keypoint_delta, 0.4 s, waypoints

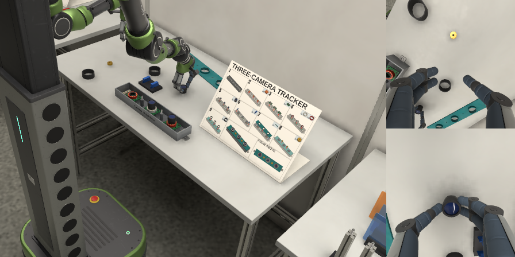R 42 1089 1623, 0 100 0, -71 0 -70, 27, tips 0 -23 145, 12 21 146, -12 22 146. L -230 950 1808, 0 100 0, 14 0 99, 47, tips 0 32 145, 12 -32 146, -12 -32 147. Base. Camera 1123, 5 63 77, 100 -8 0

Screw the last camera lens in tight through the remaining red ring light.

R498484499490501490511501510t500508498i500493498m500493498 L500500500501500505499500496t500501500i500500500m500500500 B500500500
